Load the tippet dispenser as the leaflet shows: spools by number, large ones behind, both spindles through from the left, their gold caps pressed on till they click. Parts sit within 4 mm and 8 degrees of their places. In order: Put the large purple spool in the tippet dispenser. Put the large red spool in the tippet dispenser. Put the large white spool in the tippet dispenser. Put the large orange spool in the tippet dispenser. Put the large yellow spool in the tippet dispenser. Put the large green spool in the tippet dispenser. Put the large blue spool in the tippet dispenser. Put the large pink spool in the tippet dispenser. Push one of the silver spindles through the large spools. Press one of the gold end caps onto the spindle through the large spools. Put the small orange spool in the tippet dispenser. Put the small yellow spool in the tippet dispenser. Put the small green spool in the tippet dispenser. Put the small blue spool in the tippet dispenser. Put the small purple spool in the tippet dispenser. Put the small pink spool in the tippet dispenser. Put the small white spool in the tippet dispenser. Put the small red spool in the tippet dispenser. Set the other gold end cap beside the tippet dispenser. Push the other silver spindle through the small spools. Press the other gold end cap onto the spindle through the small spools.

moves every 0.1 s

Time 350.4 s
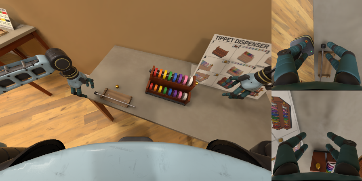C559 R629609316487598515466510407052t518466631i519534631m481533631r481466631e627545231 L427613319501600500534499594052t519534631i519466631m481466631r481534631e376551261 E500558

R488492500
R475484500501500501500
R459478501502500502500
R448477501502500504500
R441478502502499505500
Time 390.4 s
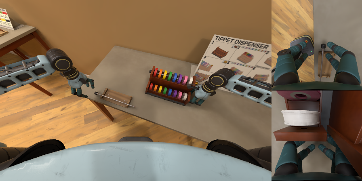C559 R590632312496600502532500595018t519482630i519516630m481512628r481488629e626553247 L427614319501600500534499594052t519534631i519466631m481466631r481534631e376551261 E500558

Ri500493498m500499500r500501500
hold
hold
R501500498
R504500497
R508500493
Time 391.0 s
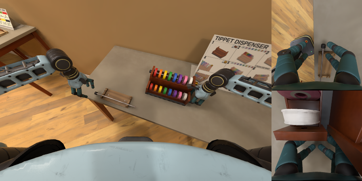C559 R590632312496600502532500595018t519482630i519516630m481511628r481489629e626553246 L427614318501600500534499594052t519534631i519466631m481466631r481534631e377551261 E500558

R511500490
R512500486
R512499484
R511499484
R509499486
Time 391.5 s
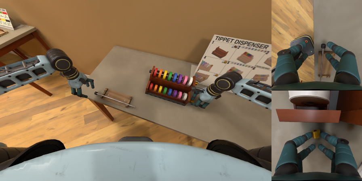C559 R595632307495600502532500595018t519482630i519516630m481511628r481489629e627552240 L427614319501600500534499594052t519534631i519466631m481466631r481534631e376551261 E500558

hold
hold
hold
hold
Lt500502500i500499500m500498500r500502500
Lt500510502i500491502m500490502r500510502
